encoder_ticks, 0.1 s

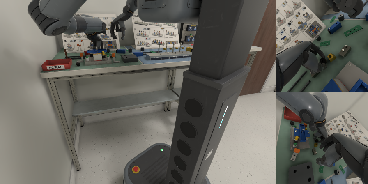R joints 93 60 -98 111 -116 43 -122, 509 -28 987, 0 0 -100, 88 47 0, 36, tips 17 20 124, 26 73 125, 6 73 125, -13 40 66. L joints 43 38 -56 91 46 -51 18, 625 55 873, -1 0 -100, -77 64 1, 7, tips 15 -31 123, 25 -65 124, 6 -44 71, -13 -40 63. Torso joints 711. Base. Camera -278 454 1104, 68 -55 -48, -63 -78 1
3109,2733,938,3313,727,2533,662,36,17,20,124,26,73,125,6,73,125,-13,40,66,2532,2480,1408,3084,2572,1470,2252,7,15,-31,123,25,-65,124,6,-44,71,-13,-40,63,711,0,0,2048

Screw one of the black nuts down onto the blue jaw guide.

3109,2733,938,3313,727,2533,663,37,17,21,124,26,73,125,6,74,125,-13,40,66,2532,2480,1408,3085,2571,1470,2252,0,18,-39,121,24,-55,121,6,-44,68,-13,-40,60,711,0,0,2048
